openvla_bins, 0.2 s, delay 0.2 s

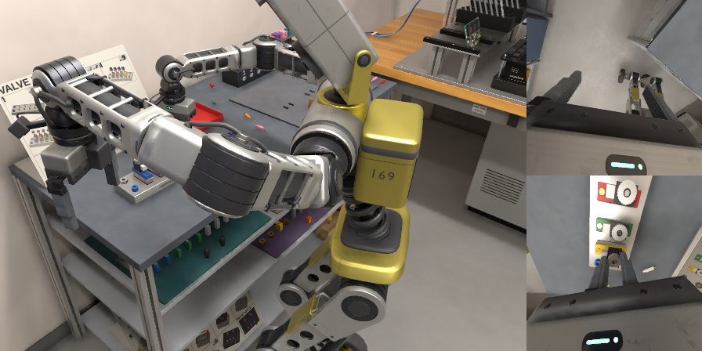R -248 -111 1357, -1 81 58, -94 -21 28, 21. L -282 39 777, -1 81 59, 30 -56 77, 110. Base. Camera 805, 1 -81 -59

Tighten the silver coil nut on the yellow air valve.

128 128 128 128 198 178 30 128 128 128 128 128 128 255 128 128 128
